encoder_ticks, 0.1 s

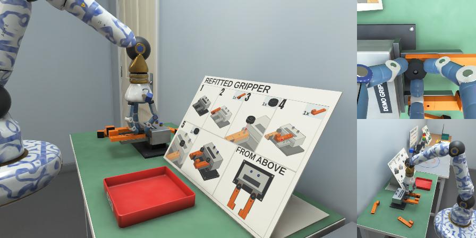R joints 22 18 9 108 -4 55 -160, 465 -106 941, 0 0 -100, -85 53 0, 21, tips 0 -21 146, 16 9 146, -14 9 145. Torso joints 481. Base. Camera 212 -821 1165, 47 85 -24, 88 -48 2
2295,2249,2145,3279,2008,2669,229,21,0,-21,146,16,9,146,-14,9,145,481,0,0,2048

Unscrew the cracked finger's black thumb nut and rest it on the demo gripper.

2318,2251,2171,3278,1997,2669,100,6,0,-11,142,7,0,140,-5,2,139,481,0,0,2048
